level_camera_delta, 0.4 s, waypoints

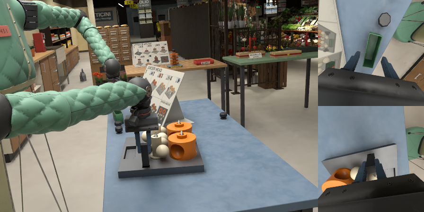R -85 436 1006, 0 100 0, -100 0 -1, 23. L -265 443 1638, 0 100 0, -96 0 -29, 62. Base. Camera 1354, -2 27 96, 100 8 0

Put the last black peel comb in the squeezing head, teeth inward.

R500512500500499499477 L500540496500501500500 B500500500
